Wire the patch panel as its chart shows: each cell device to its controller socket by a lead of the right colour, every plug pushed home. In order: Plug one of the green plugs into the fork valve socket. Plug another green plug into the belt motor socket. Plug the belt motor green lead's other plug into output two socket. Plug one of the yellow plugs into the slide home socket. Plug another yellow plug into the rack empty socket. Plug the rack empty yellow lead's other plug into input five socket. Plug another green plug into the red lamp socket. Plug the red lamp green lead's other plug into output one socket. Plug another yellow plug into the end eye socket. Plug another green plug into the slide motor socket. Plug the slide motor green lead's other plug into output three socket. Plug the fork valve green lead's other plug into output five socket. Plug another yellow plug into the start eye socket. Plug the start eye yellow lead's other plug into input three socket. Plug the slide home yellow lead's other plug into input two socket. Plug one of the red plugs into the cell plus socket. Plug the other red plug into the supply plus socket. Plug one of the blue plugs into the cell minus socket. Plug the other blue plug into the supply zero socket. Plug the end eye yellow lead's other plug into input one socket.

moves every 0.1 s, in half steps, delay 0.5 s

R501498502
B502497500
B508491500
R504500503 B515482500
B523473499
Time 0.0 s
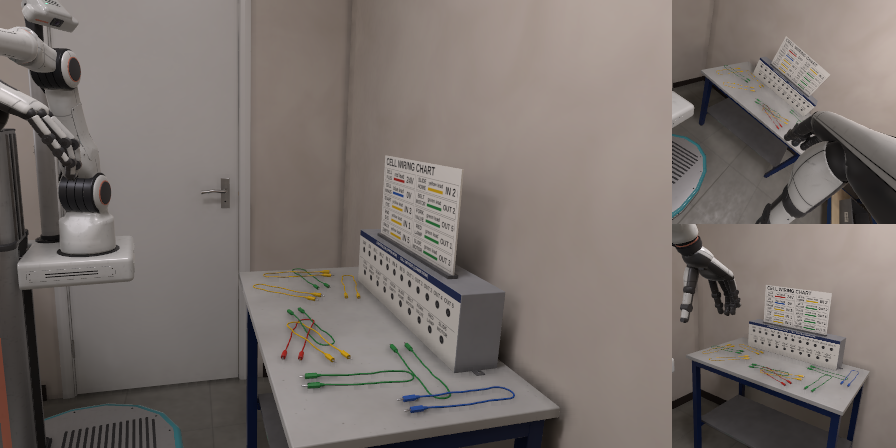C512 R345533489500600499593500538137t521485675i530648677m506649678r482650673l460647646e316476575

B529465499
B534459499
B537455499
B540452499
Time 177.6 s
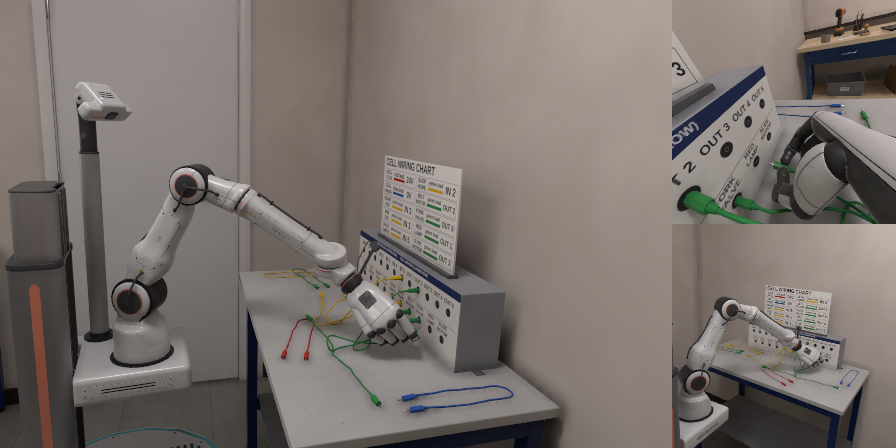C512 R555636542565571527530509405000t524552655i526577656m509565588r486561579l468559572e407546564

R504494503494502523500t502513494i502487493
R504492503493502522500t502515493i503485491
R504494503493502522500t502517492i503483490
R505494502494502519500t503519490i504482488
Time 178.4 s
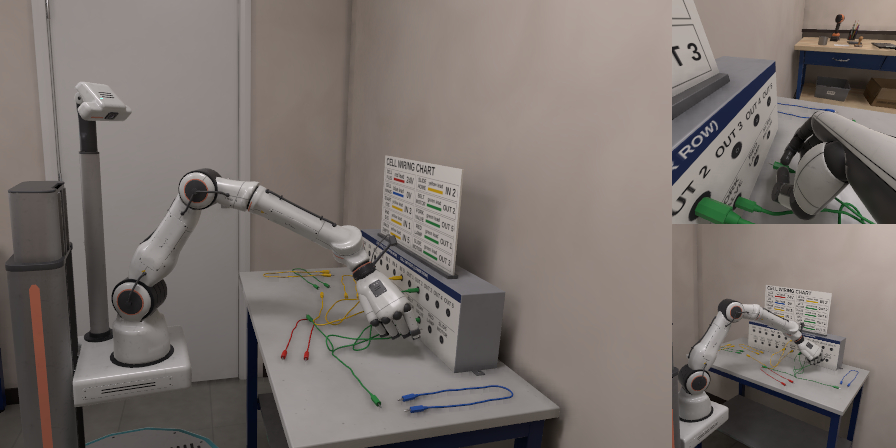C512 R555636542546586520524509403000t525552655i529577657m509564589r486561579l468559572e414550565

R504496503497502511500
R507496501497500506500
R508498502t503517491i504483489m500501499r500501499
R508498502500500500500t503514493i503486491
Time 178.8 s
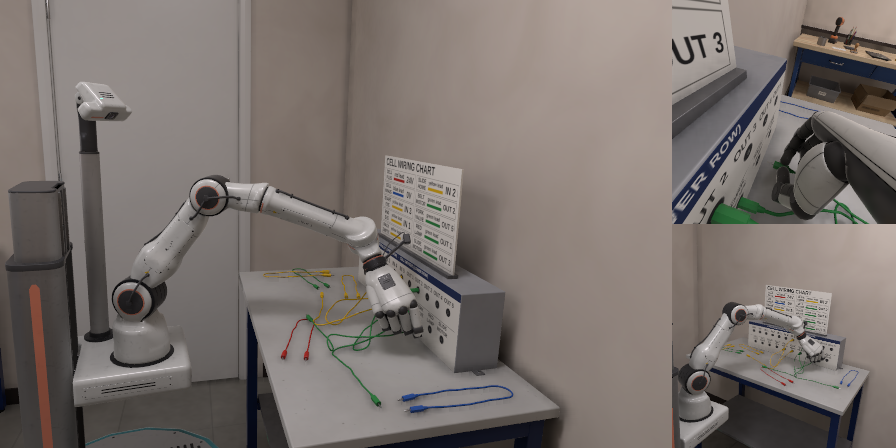C512 R556635542534593516522509403000t524552655i526577657m509564589r486561579l468559572e420554566

R506498503t502510495i502490494l500501499
R505498502t501509496
R505496502l501500500
R505496502
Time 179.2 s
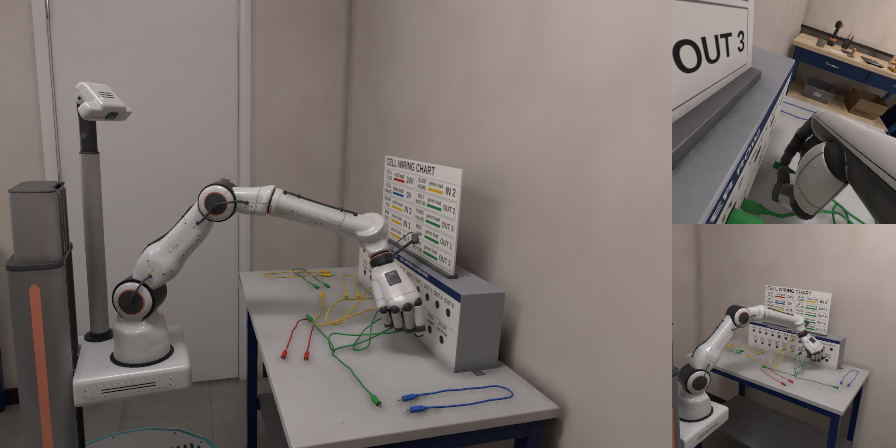C512 R557635542529595514521508402000t524552655i526577657m509564589r486561579l468559572e425558567

R504498503
R505500502
R505498502
Rt502511495m500499501
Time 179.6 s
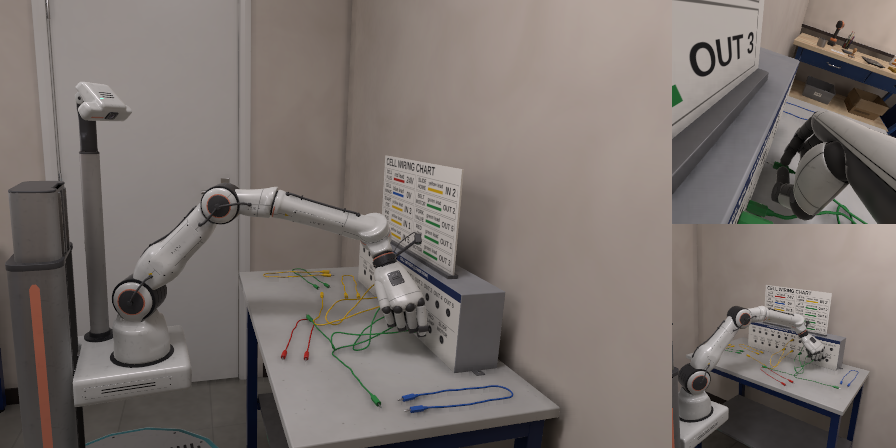C512 R559635543529595514520508402000t524552655i526577657m509565588r486562579l468560571e426559567

R501498502t503513494i503488493
Rt503515493i503486491
Rt503517492i503484490
Rt503519490i503482488
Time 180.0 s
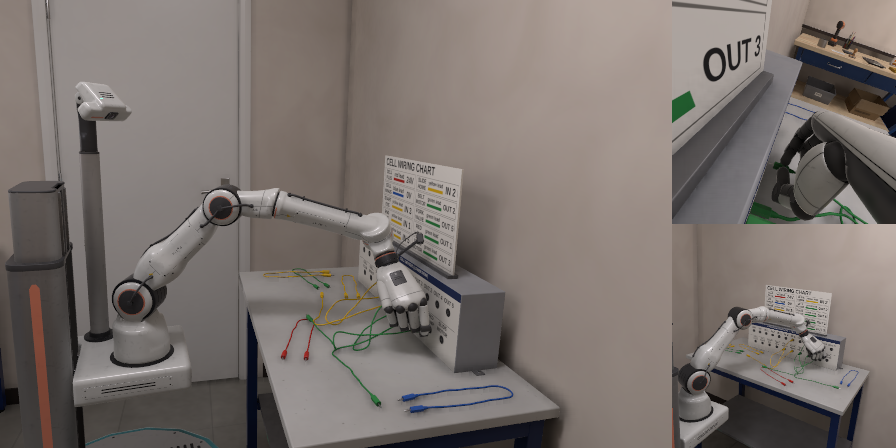C512 R560635543529595514521508402000t524552655i526577657m509565588r486562579l469560572e427560567

Rt504521489i505480487
hold
R503498501500504500500
R506498503500506500500
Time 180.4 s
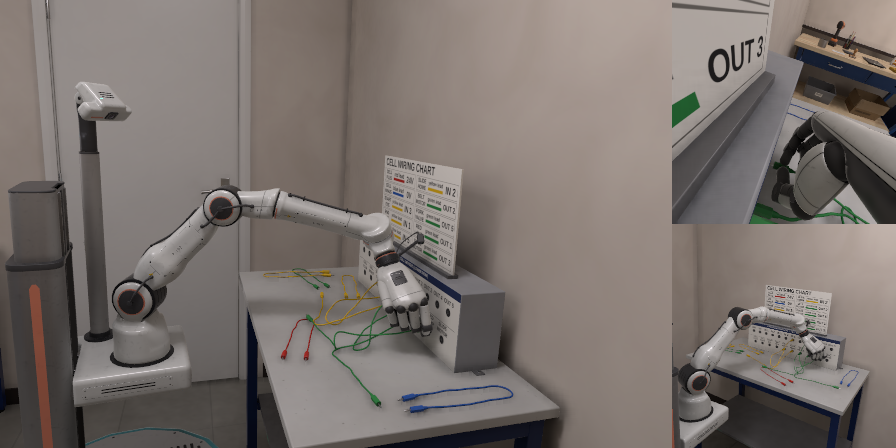C512 R560635544529595514521508402000t524552655i526577657m509564589r486562579l469560572e427560567

R510498506500506500500
R512498505500506500500
R512496505
R512496505
R513498507
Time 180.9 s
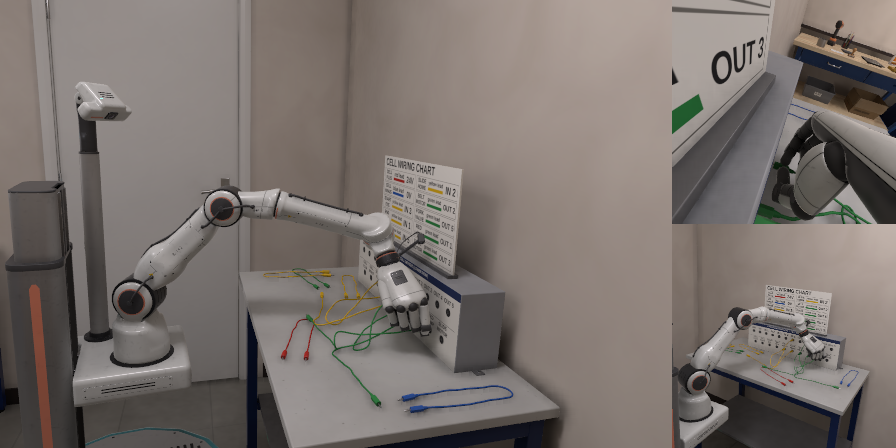C512 R561635544529595513519508402000t524552655i526577657m509564589r486562579l469560572e428560567

R513498507
R513498507
hold
hold
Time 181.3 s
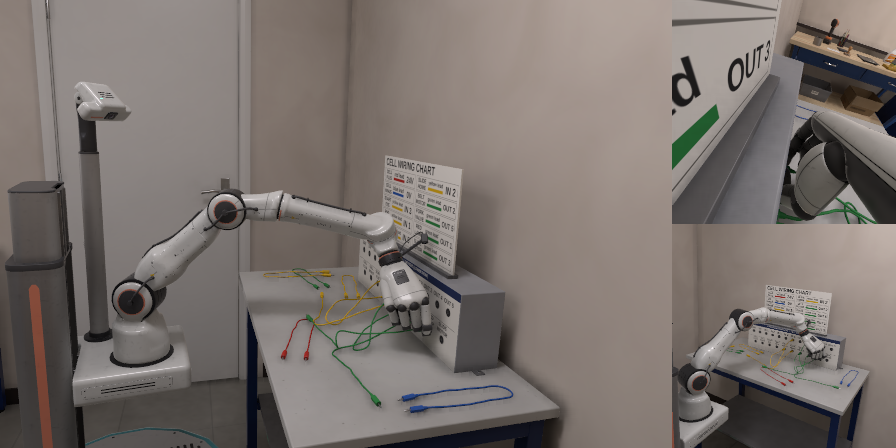C512 R562635544530595513516508402000t522552654i526577657m509564589r486562579l469560572e430563568

hold
R502498504t505517492i504484490
R501498502t502507497i501493496
R500498500t500499500i500501500
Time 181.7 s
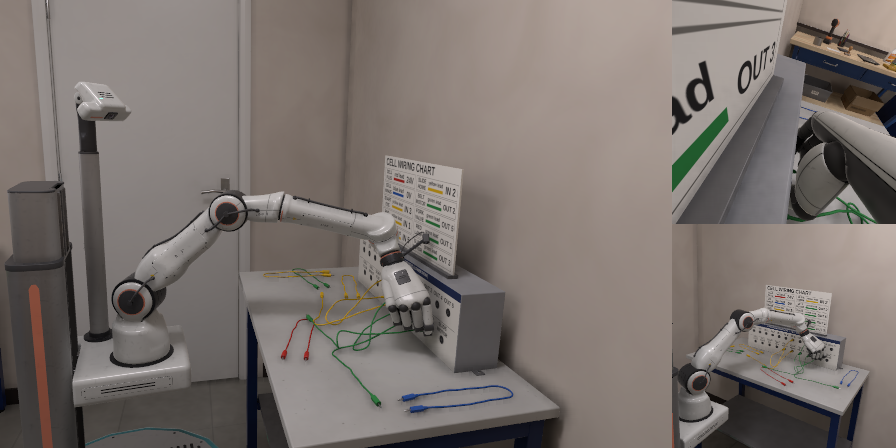C512 R563635545530595513516508402000t521553654i526577657m509564589r486562579l469560572e431564568

R497500499
R490500498500498500500t500498500i500502500
R482498496501494497500t500497500i500502500
R476498493501492497500t500494500i499506499m500500502r500499501l500499501
R474496494501490497500t502494500i499509499m500499508r500497506l501498505
